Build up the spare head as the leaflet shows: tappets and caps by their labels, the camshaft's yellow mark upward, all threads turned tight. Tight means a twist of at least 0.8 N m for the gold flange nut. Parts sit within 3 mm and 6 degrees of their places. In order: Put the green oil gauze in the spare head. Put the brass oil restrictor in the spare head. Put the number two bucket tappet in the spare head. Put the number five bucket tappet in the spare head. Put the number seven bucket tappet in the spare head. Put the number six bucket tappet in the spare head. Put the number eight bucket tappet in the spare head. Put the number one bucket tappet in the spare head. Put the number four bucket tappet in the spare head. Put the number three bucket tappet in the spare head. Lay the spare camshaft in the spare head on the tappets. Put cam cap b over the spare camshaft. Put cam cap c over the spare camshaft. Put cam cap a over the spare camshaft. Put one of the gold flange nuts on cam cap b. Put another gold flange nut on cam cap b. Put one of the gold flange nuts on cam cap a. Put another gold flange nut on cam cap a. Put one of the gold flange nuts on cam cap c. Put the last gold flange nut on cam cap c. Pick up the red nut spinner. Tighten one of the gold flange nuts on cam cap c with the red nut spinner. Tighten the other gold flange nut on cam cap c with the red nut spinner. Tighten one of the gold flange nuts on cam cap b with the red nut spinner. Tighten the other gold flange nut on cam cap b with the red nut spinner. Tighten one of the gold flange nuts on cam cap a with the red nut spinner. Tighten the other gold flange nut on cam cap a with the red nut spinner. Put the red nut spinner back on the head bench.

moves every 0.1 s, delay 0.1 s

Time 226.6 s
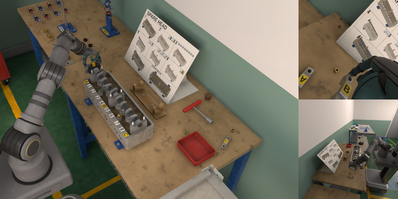C545 R432746564500600500591500541044t513501605i513578606m505538553e412687474

R518436468500497500500
R521441462500497500500
R524446456499497500500
R527452451499497500500
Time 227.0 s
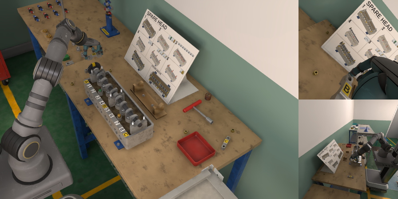C545 R437726554500600501590500544044t513501605i513578606m505538553e414675463

R530459447499497500500
R532466443499497501500e494469446
R534474440500497501500e488472446
R534480438500497501500
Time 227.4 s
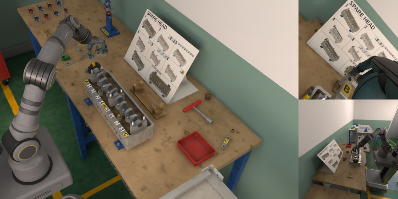C545 R446713538500600500588500547044t513501605i513578606m505538553e413663447

R535489436499497500500
R535496435499497500500
R535507436499497500500
R535516439500497500500
